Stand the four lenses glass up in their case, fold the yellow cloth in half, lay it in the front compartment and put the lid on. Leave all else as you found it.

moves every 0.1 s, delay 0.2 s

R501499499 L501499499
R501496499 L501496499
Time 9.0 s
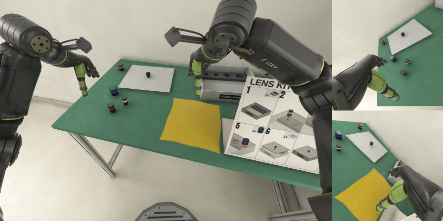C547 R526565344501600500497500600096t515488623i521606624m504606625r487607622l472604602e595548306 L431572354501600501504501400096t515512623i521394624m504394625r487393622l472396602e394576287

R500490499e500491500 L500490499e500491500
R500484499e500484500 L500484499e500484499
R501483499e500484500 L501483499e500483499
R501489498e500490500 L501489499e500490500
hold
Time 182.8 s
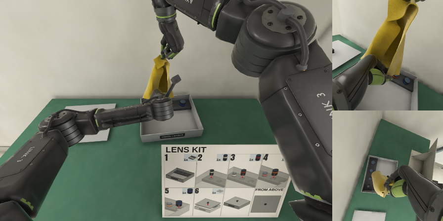C547 R500558377455585528584551482000t505547621i518549623m507545563r490543556l478542551e543520307 L504604368549567556575500434000t514461626i516446626m507456574r490460566l479461559e427579304

Lm500500497r500500497
Lt501485495m500500497r500500497l501499497
Lm500500497r500500497
Lm500500497r500500497l500500498
Lm500500497r500500497l500500498
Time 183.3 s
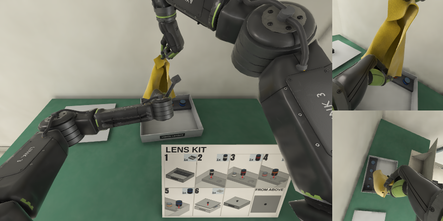C547 R500558377455585528584551482000t505547621i518549623m507545563r490543556l478542551e543520307 L504604368549567556575500434000t515461626i518447626m507456569r490460561l479460555e427579304

Lm500500497l500500498
Lm500500497r500499498l500499498
Lm500499498
Lm500499498l500499499
Lr499499499
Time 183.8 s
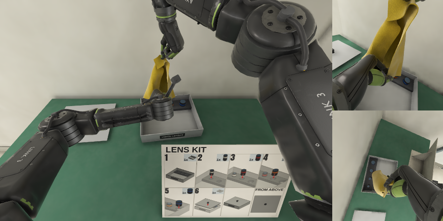C547 R500558377455585528584551482000t505547621i518549623m507545563r490543556l478542551e543520307 L504604368549567556575500434000t515461626i518447626m507456564r491459557l479459552e427579304

Ll500499499
Lr499499499
Lr500499499
Lr500498499
hold
hold
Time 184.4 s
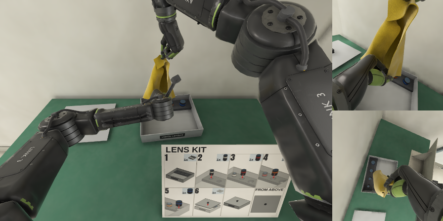C547 R500558377455585528584551482000t505547621i518549623m507545563r490543556l478542551e543520307 L504604368549567556575500434000t515461626i518447626m507455563r490458556l478458551e427579304

hold
hold
hold
hold
hold
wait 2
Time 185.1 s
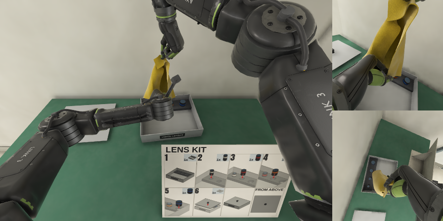C547 R500558377455585528584551482000t505547621i518549623m507545563r490543556l478542551e543520307 L504604368549567556575500434000t515461626i518447626m507455563r490457556l478458551e427579304

hold
hold
hold
R507498498500498500500 L494495497501502501500
R513497499500497499500 L488490495502504503500
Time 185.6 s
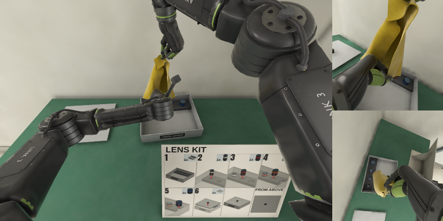C547 R500558377455585528584551482000t505547621i518549623m507545563r490543556l478542551e543520307 L504604368549567556575500434000t515461626i518447626m507455563r490457556l478458551e427579304

R517496499500496499500 L484485493503506504500
R518498498500495499500e517502503 L483483493503507505500
R519499499500494498500 L481481493504508506500
R520502499500494498500 L481478493504509507500e472482493
R519504499500494498500 L481476493504509507500e472480492
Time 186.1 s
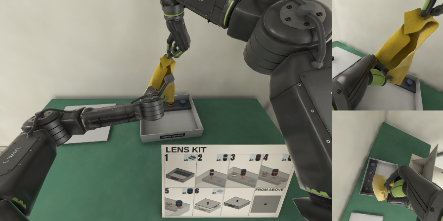C547 R507558378454585525586550488000t505547621i518549623m507545563r490543556l478542551e552520308 L497598365550568554568508427000t515461626i518447626m507455563r490457556l478458551e415574302

R518506499500494498500 L482474493505510507500e473481490
R516509499500493498500 L483472494505510508500e475482489
R514512498500493498500 L485471494504510508500e477480489
R511515498500493498500 L488470495504510507500e479478489
R508517499500493499500 L490470495505510507500
